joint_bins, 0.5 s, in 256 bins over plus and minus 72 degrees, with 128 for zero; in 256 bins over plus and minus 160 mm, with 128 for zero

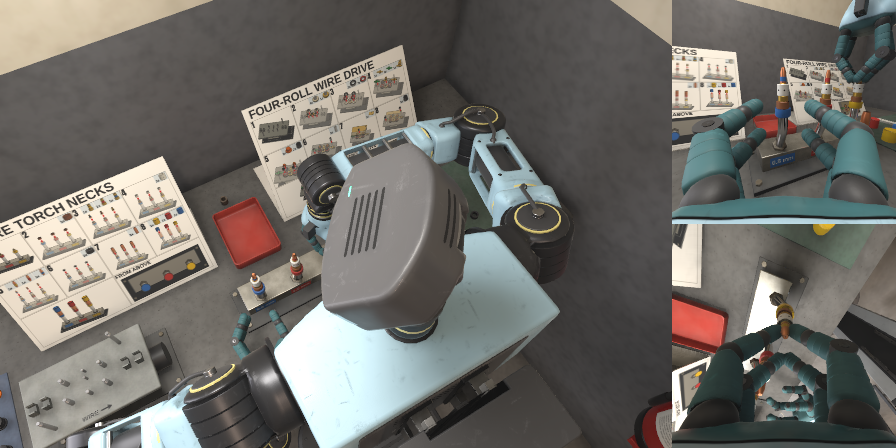R joints 71 28 -82 119 -104 97 67, 349 -36 176, -1 1 -100, -93 -36 0, 4, tips 18 -8 130, 19 12 130, -19 5 131, -19 -6 131. L joints 29 55 -121 112 -101 -91 -141, 290 151 120, 90 -38 22, -39 -92 0, 42, tips 19 29 131, 19 -30 132, -19 -29 131, -19 29 131. Torso joints 779. Base. Camera -88 165 1079, 45 -23 -86, -49 -87 -2

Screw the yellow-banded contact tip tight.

127 128 129 127 127 129 144 0 128 129 127 128 126 126 128 126 127 128 130 127 128 128 128 128 128 128 128 96 128 128 128 128 128 128 128 128 128 128 128 128 128 128 128 128
